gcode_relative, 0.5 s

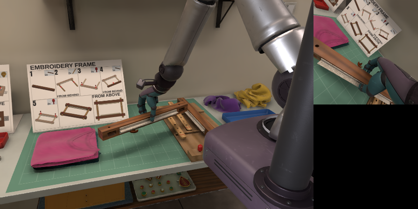R 542 155 124, -1 -1 -100, 97 26 -1, 35, tips 15 20 125, 24 70 125, 6 70 125, -10 43 56, -22 41 51. Base. Camera -244 441 538, 85 -35 -40, -37 -93 2

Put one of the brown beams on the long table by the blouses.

G91 G1 X0.5 Y40.0 Z-6.2 A0.2 B-0.1 C17.7 S20.4
M100 (middle) 0.1 1.0 0.8
